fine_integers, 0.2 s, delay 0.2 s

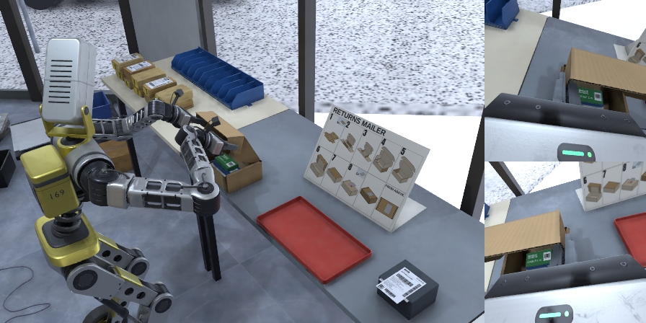R 541 -137 994, 84 -1 -54, -1 -100 0, 2. L 541 99 994, 84 -1 -54, -1 -100 0, 2. Base. Camera -191 -1436 1948, 42 71 -57, 83 -55 -7
54095,-13730,99391,27495,-68,15068,216,54109,9927,99411,27501,-120,15005,213,0,0,0

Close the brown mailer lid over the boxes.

52861,-13738,99005,27691,22,14872,0,52993,9995,98916,27620,-18,14915,21,0,2,0
